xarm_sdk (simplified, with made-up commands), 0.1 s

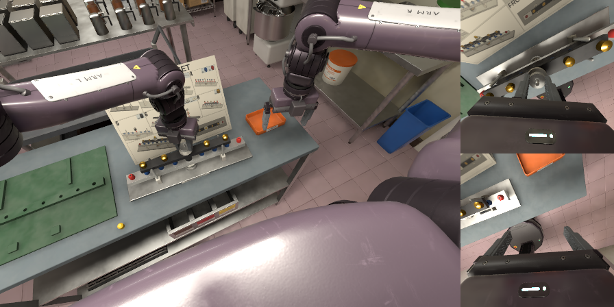R 418 -332 1022, -1 0 -100, -26 -97 0, 110. L 518 -32 937, 0 0 -100, -52 -85 0, 31. Base. Camera 120 -30 1478, 49 -20 -85, -39 -92 0
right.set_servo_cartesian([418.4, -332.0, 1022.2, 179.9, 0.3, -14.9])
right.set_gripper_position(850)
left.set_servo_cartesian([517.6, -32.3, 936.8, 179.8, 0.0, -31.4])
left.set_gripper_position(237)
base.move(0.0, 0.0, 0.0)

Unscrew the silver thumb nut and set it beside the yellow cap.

right.set_servo_cartesian([418.4, -331.6, 1022.4, 179.9, 0.3, -14.9])
left.set_servo_cartesian([518.7, -31.3, 936.0, 179.9, 0.1, -4.4])
left.set_gripper_position(1)
base.move(0.1, 0.0, 0.0)
